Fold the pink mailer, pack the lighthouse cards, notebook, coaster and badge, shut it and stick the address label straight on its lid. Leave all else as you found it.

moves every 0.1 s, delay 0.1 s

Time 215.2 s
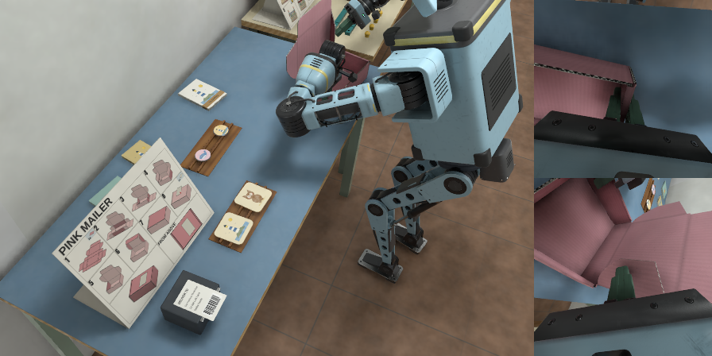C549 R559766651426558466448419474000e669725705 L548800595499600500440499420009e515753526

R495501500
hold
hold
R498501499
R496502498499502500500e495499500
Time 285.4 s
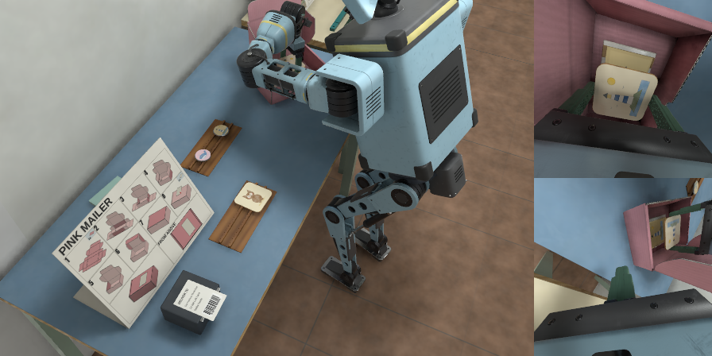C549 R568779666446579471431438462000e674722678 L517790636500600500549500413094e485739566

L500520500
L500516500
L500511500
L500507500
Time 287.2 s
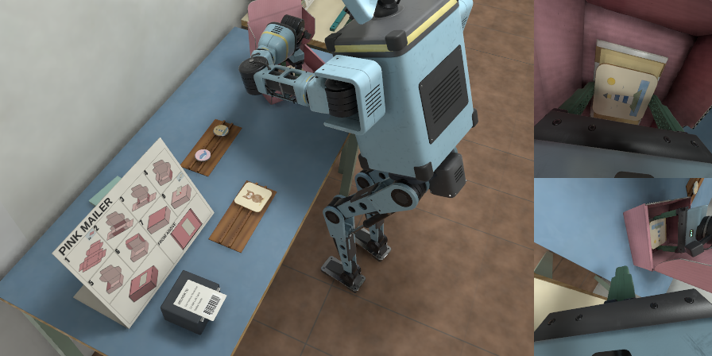C549 R568779666446579471431438462000e674722678 L517802636500600500549500413094e486745565

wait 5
L500500500500500500514
L500500500500500500512
hold
hold
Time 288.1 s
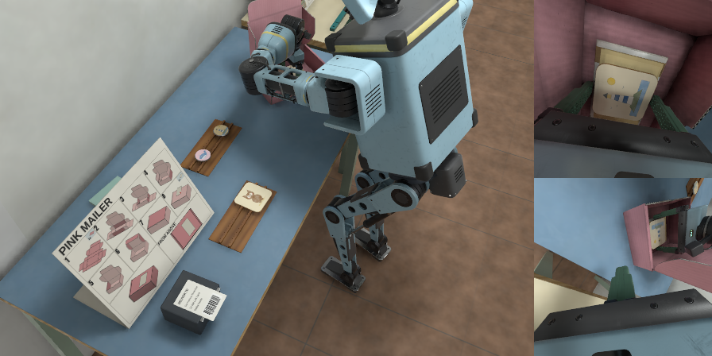C549 R568779666446579471431438462000e674722678 L517802636500600500549500413107e486745565

L501495500
L501478500
L501462500
L501456498
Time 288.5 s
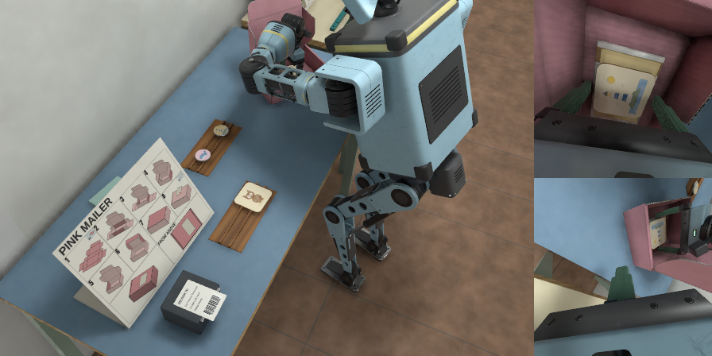C549 R568779666446579470431438462000e674722678 L518798636500600500549500413106e486744565

L502460492499500499495
L502469478
L500479466500499500496
L494488462
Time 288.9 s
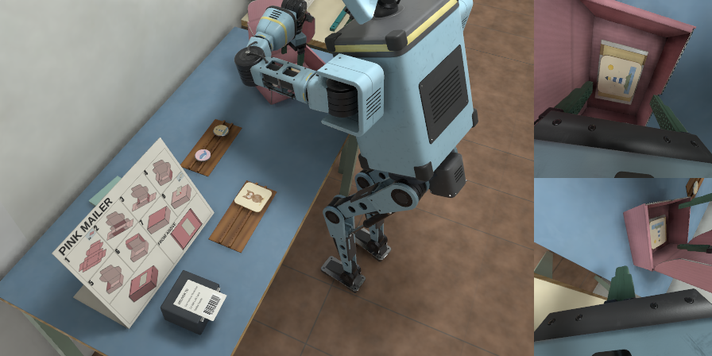C549 R568779666446579470431438462000e674722678 L518781631500600500549500413101e482736564

L485493463499498500496e479494468
L478497465499497499500
L473499466499496499496
L470501467499494500500
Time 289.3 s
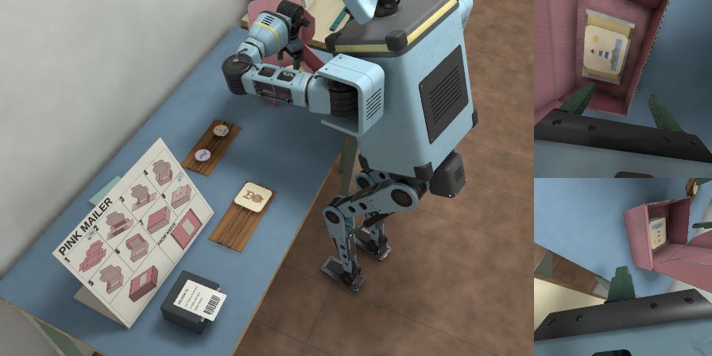C549 R568779666446579470431438462000e674722678 L513777616500600500552500414093e473734550

L467501469500492500500
L467501471500490500500
L467502473499488500497
L467503474499488500507
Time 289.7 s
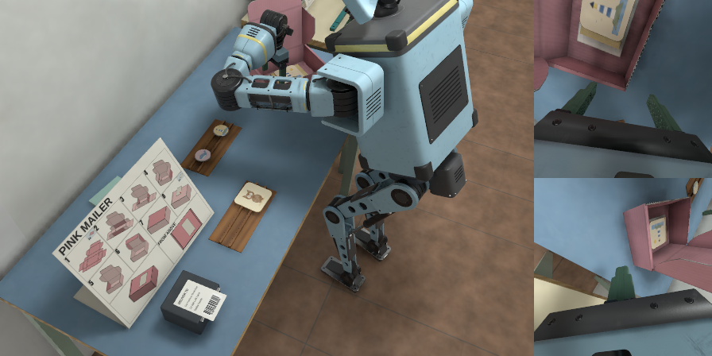C549 R568779666446579470431438462000e674722678 L499778602500600500561500421089e467734533

L467504474500488500500
L467505474500489500500
L468505473500490500497
L468506472500492500500
